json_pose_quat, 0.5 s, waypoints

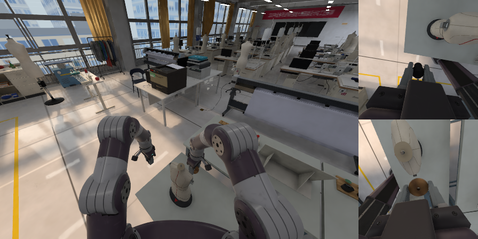R 412 -78 512, 0 -1 -100, 73 -68 1, 50. L 471 205 491, 0 1 -100, -67 -75 0, 28. Base. Camera 30 3 1176, 79 2 -61, 3 -100 0
{"right": {"position": [0.412, -0.078, 0.512], "rotation": [0.005, 0.917, 0.398, -0.003], "gripper": 0.050}, "left": {"position": [0.471, 0.205, 0.491], "rotation": [0.002, -0.934, 0.357, 0.002], "gripper": 0.028}, "base": [0.000, 0.000, 0.000]}

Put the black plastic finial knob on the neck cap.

{"right": {"position": [0.418, -0.046, 0.511], "rotation": [0.003, 0.902, 0.432, 0.000], "gripper": 0.041}, "left": {"position": [0.522, 0.198, 0.519], "rotation": [0.002, -0.934, 0.357, 0.001], "gripper": 0.019}}
